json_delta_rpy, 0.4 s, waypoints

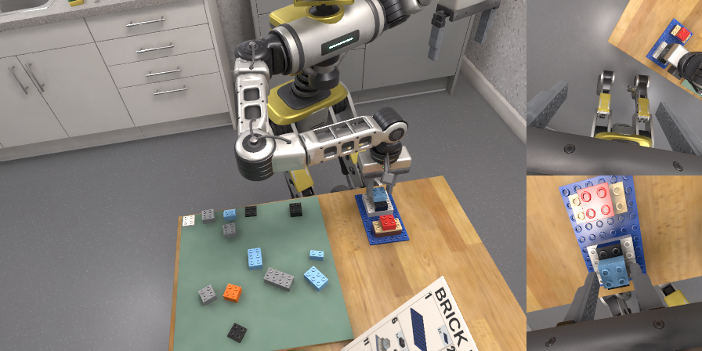R 395 -85 73, 0 0 -100, -41 -91 0, 39. L 370 105 386, 0 0 -100, -9 -100 0, 110. Base. Camera 851 -563 823, -65 25 -72, 48 87 -13

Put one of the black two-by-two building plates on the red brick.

{"right": {"position": {"x": -33.2, "y": -56.7, "z": 34.9}, "rotation": {"roll": -0.1, "pitch": -0.1, "yaw": -0.5}, "grip": 0.42}, "left": {"position": {"x": -0.2, "y": 0.1, "z": 0.1}}, "base": {"forward": 0.1, "left": 0.0, "turn_left": 0.0}}
